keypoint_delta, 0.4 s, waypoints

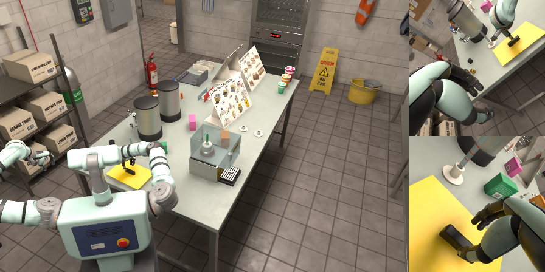R -461 1244 1299, 0 100 -1, 51 1 86, 40, tips 13 13 104, 18 66 105, 4 65 105. L -758 993 1040, 0 100 0, -35 0 -94, 30, tips 12 -18 104, 18 -61 105, 3 -61 105. Base. Camera 1314, 0 61 79, 100 0 0

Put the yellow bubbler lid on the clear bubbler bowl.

R500538499498500496503500504t500500500m500501500 L500500500502500505498500496t500500500i501500500m500500500 B500500500
